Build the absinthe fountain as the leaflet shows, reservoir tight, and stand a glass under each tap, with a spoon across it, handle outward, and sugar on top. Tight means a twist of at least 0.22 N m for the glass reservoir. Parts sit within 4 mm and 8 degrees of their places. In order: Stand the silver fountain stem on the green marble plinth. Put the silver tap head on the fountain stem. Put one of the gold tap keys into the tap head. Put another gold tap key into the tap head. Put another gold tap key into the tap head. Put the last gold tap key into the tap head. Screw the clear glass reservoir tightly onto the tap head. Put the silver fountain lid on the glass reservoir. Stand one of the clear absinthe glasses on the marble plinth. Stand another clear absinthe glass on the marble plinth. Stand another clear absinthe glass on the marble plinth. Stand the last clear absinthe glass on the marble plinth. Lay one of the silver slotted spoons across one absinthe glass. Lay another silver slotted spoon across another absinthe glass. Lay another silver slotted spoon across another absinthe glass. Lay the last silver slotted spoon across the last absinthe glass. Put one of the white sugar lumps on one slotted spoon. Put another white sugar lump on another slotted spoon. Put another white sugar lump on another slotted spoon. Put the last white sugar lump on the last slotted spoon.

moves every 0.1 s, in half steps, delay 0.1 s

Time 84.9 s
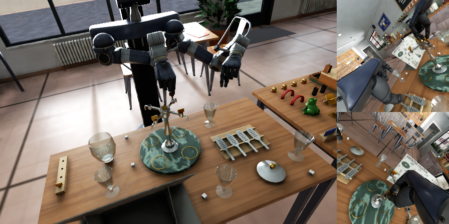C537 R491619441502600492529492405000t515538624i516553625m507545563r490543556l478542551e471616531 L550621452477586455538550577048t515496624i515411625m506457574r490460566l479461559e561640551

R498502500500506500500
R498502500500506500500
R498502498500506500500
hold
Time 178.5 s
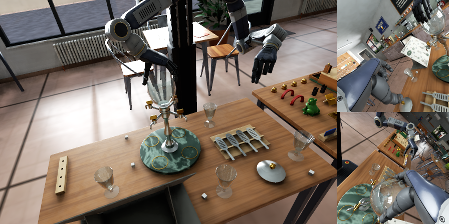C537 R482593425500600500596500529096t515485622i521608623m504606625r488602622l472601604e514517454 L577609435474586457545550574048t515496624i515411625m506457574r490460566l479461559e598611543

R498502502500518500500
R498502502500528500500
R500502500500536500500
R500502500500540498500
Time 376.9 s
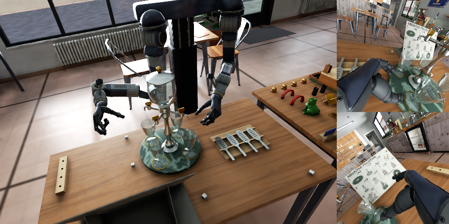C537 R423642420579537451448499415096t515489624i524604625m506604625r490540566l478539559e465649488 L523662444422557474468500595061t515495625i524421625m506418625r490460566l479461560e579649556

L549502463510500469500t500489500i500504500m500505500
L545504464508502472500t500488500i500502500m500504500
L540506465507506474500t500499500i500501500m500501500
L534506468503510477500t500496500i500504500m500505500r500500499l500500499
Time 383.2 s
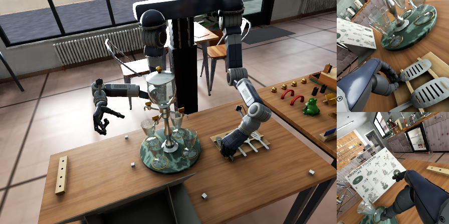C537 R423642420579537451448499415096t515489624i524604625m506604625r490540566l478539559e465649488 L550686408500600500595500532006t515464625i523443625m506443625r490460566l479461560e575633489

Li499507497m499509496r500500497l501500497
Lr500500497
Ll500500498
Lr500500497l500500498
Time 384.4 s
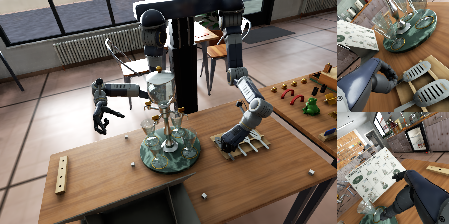C537 R423642420579537451448499415096t515489624i524604625m506604625r490540566l478539559e465649488 L550680408500600500595500532000t516456623i523446625m506448624r490459558l478459553e575633489

L503480503t500499500i500501500
L502486502t500493497i499504498m500505498r500499499l500500499
Lt501488495i498506498m499507497r500500497l500500497
Lt501486494i498507497m499507496
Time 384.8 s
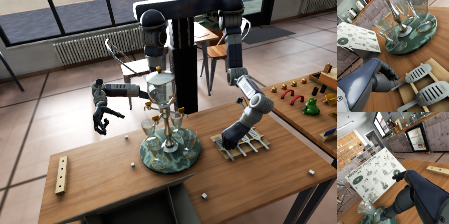C537 R423642420579537451448499415096t515489624i524604625m506604625r490540566l478539559e465649488 L551675408500600500595500532000t516457624i524447625m506449625r490460566l479461560e575632489

Lr500500497l500500497
Lr500500497l500500498
Lt501488496
L501504504t500496498i500501499m500500499r499500500
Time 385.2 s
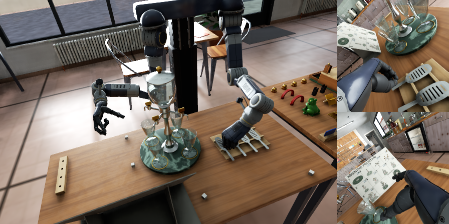C537 R423642420579537451448499415096t515489624i524604625m506604625r490540566l478539559e465649488 L551675408500600500595500532000t516455623i523447625m506451625r490460562l479461556e575632489

L499510504t500509500i501492500m501489500r500500502l500500502
L497520507t499518501i501486501m501483501r500500504l500500503
L498528509t499519501i500488500m500484501r500500504
L500532508i500491500m500490501r500500502l500500502
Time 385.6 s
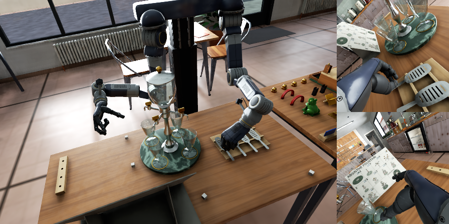C537 R423642420579537451448499415096t515489624i524604625m506604625r490540566l478539559e465649488 L550677408500600500595500532006t516462623i524441625m506442625r490460563l479461557e575633489

L499528506r500500502
L501524504l500500501
L501522504
L501516504
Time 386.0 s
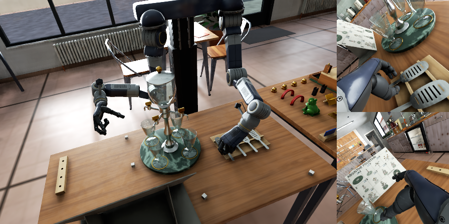C537 R423642420579537451448499415096t515489624i524604625m506604625r490540566l478539559e465649488 L550684409500600500595500532028t515475624i524432625m506432626r490460566l479461559e574634490

L500508502
L500504502
hold
hold
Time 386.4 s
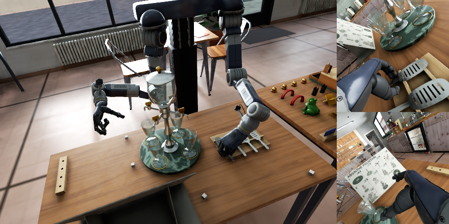C537 R423642420579537451448499415096t515489624i524604625m506604625r490540566l478539559e465649488 L550687409500600500595500532028t515475624i524432625m506432626r490460566l479461559e574634491

L502498502497500507500
L504498501496500511500
L504498501
L502500502498500502500
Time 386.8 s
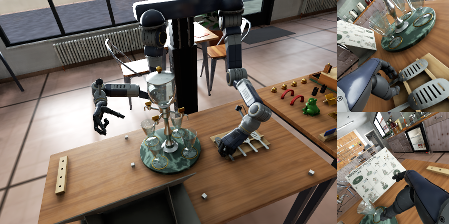C537 R423642420579537451448499415096t515489624i524604625m506604625r490540566l478539559e465649488 L550686409496600499595504532028t515475624i524432625m506432625r490460566l479461559e575634491

hold
hold
Lt499496500i500503500m500505500
Li500504500
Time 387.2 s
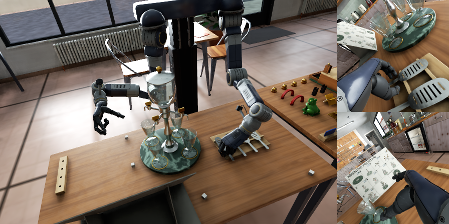C537 R423642420579537451448499415096t515489624i524604625m506604625r490540566l478539559e465649488 L550686409495600498595505532028t515475624i524432625m506432625r490460566l479461559e575635491

Lt500496500m500506500
Lt500496500i500504500m500506500
Lt500496500i500504500m500505500
Lt500496500i500504500m500506500
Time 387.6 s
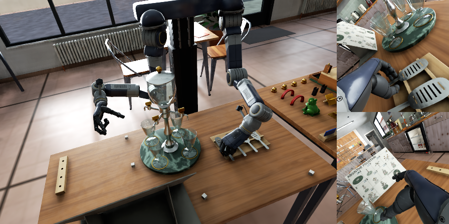C537 R423642420579537451448499415096t515489624i524604625m506604625r490540566l478539559e465649488 L550686409495600498595505532018t515471624i524437625m506439626r490460566l479461559e575634491

Lt500495500i500504500m500506500
Lt500495500i500504500m500506500
Lt500495500i500504500m500506499
Lt500499499i500504500m500501499
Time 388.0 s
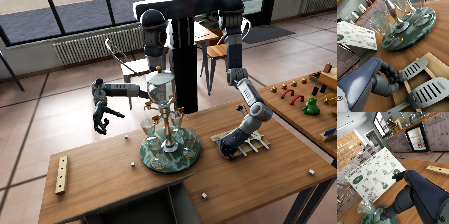C537 R423642420579537451448499415096t515489624i524604625m506604625r490540566l478539559e465649488 L550686409495600498595505532010t515468625i524441625m506445626r490460566l479461559e575634491

Lt500499499i500505500
Li500505500
Lt500493499i499501499m500504499r500500499
Lt501484496i498503498m499508497r500500497l500500498
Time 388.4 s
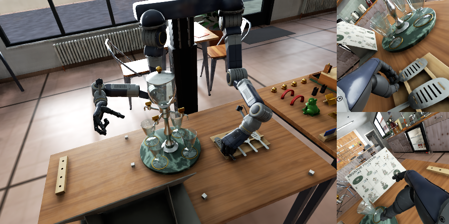C537 R423642420579537451448499415096t515489624i524604625m506604625r490540566l478539559e465649488 L550686409495600498595505532008t515468624i524446626m506446625r490460566l479461559e575634491

Lt502475491i498507496m499511495
Lt503476491i498509496m499511494r500500497l501500497
Lt502477491i498510496m499512494r500500497
Lr500500497l501499498
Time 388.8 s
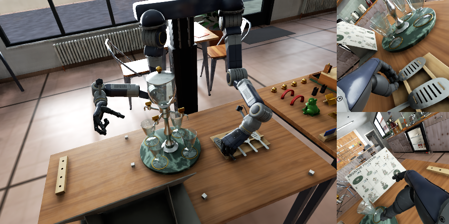C537 R423642420579537451448499415096t515489624i524604625m506604625r490540566l478539559e465649488 L550686409495600498595505532004t516465624i523445625m507447625r490460562l479461556e575635491

Lr500500497l500500498
L500498502r500500497l500500498
L500496502
L498494502m499512493r500499497l500499498
L498494502
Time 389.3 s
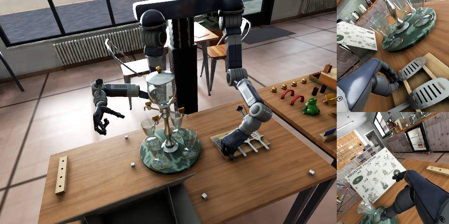C537 R423642420579537451448499415096t515489624i524604625m506604625r490540566l478539559e465649488 L550686409495600498595505532004t516465624i523445625m506447626r490460560l479460554e575635491

L500492502
L502492502r500499499l500499498
L502492502
hold
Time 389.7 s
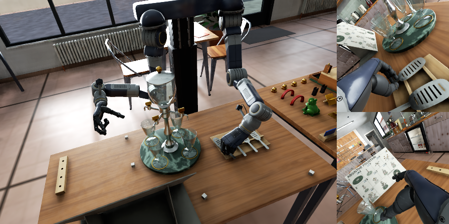C537 R423642420579537451448499415096t515489624i524604625m506604625r490540566l478539559e465649488 L550685409495600498595505532004t516465624i523445625m506447625r490459557l479459552e575635491

Lt501478491r499499499
hold
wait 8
Lt500478492i498509496m499513493r500499500
hold
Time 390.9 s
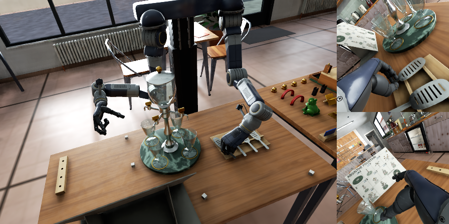C537 R423642420579537451448499415096t515489624i524604625m506604625r490540566l478539559e465649488 L550685409495600498595505532004t516465624i523445625m506447625r490458556l478458551e575635491

hold
hold
Lt500477491i499507497
hold
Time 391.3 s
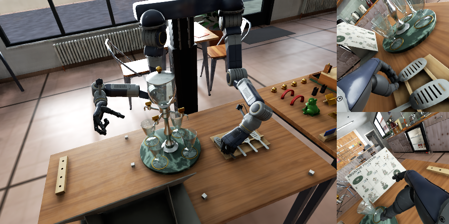C537 R423642420579537451448499415096t515489624i524604625m506604625r490540566l478539559e465649488 L550685409495600498595505532004t515466625i523446624m509448625r490457556l478458551e575635491

hold
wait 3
Lt501477491i499506498
hold
Lm496514492
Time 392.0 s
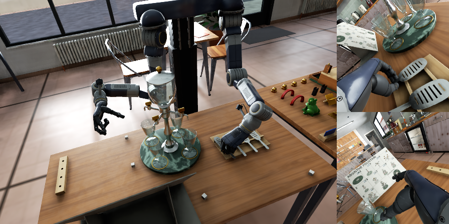C537 R423642420579537451448499415096t515489624i524604625m506604625r490540566l478539559e465649488 L550685409495600498595505532004t515466624i523446624m509448625r490457556l478458551e575635491

L500494502
L500488502
L501476504
L501462504
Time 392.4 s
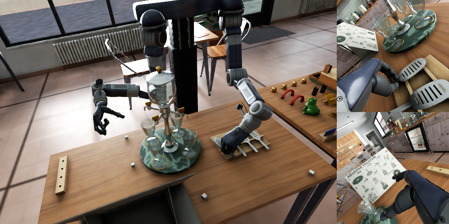C537 R423642420579537451448499415096t515489624i524604625m506604625r490540566l478539559e465649488 L550684409495600498594505532004t515465624i523445625m507448625r490457556l478458551e575635491

L500454502
L502448502
L502448502t502484493i498508497m499506497
L502448500
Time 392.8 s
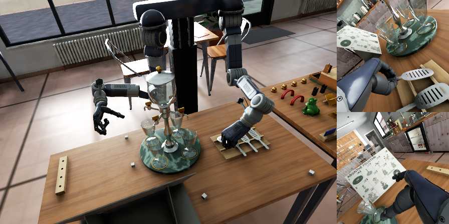C537 R423642420579537451448499415096t515489624i524604625m506604625r490540566l478539559e465649488 L550674409495600498595505532000t516457622i523448624m506453622r490457556l478458551e575634491

L500448498502496500500t499503503i501499502m500497503r500503510l501503509
L498450498502494500500t499502502i501501501
L494458499502490500500t499500502
L491464498502484500500t500496499m499501499
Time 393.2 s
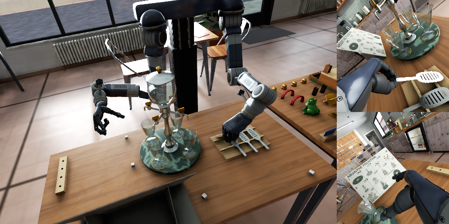C537 R423642420579537451448499415096t515489624i524604625m506604625r490540566l478539559e465649488 L550663409495600499594505534000t516459624i524448625m507451625r490460564l479461557e575632489

L489466498502480500500t501487495i498506498m499506497r500499498l500499498
L489468498502480500500t502479491i497510496m499509495r500500497l501500497
L489470496502480500500t502479490i497511495m499509494l501500497
L489470496502478500500m499508495r500500497l501500497
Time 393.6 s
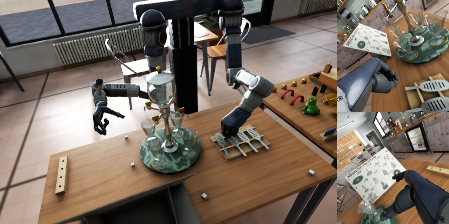C537 R423642420579537451448499415096t515489624i524604625m506604625r490540566l478539559e465649488 L548656408496600500588504547000t516456623i523449625m506452624r490460564l479461558e573632489

L489472496502478500500t502481491r500500497
L489472496502480500500l500500498
L491476498502484500500r500500497l500500498
L494484499502488498500l500500498
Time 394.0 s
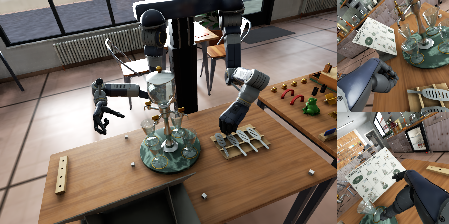C537 R423642420579537451448499415096t515489624i524604625m506604625r490540566l478539559e465649488 L545651407496600501581503559000t516453622i524449625m504455622r490460561l480461555e571632488

L498492500t502484493m501505498r500499497l500499498
L500496502500498500500
Lr500499498l500499499
Lt502484492r500499498l500499499
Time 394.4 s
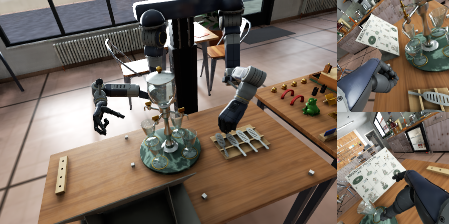C537 R423642420579537451448499415096t515489624i524604625m506604625r490540566l478539559e465649488 L544648406497600502576501565000t516453622i524448625m504455622r490460558l479460553e570632488

hold
R500502502 L500502502r500499499l500499499
R500514502e500516500 L500514502r500498499l500499499e494516499
R502530502e500534500 L500532502e494534499
R502544502e502544500 L500544502e498544500
